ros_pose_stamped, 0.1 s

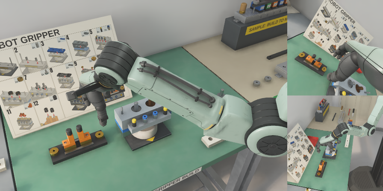R 633 240 988, 2 0 -100, 95 -31 2, 73, tips 19 10 149, 30 102 150, 8 102 150, -14 49 80. Camera 150 548 1524, 52 -54 -66, -72 -69 -1
pose: {position: {x: 0.6325, y: 0.2402, z: 0.9880}, orientation: {x: 0.810, y: 0.587, z: 0.009, w: 0.006}}
gripper: {position: 0.0726}
thumb: {thumb_x: 0.0194, thumb_y: 0.0101, thumb_z: 0.1488}
index: {index_x: 0.0305, index_y: 0.1018, index_z: 0.1502}
middle: {middle_x: 0.0084, middle_y: 0.1018, middle_z: 0.1499}
ring: {ring_x: -0.0135, ring_y: 0.0487, ring_z: 0.0799}

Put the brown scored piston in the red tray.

pose: {position: {x: 0.6108, y: 0.1947, z: 1.0014}, orientation: {x: 0.809, y: 0.587, z: 0.012, w: 0.014}}
thumb: {thumb_x: 0.0196, thumb_y: 0.0103, thumb_z: 0.1488}
index: {index_x: 0.0304, index_y: 0.1020, index_z: 0.1502}
middle: {middle_x: 0.0085, middle_y: 0.1020, middle_z: 0.1499}
ring: {ring_x: -0.0135, ring_y: 0.0487, ring_z: 0.0803}
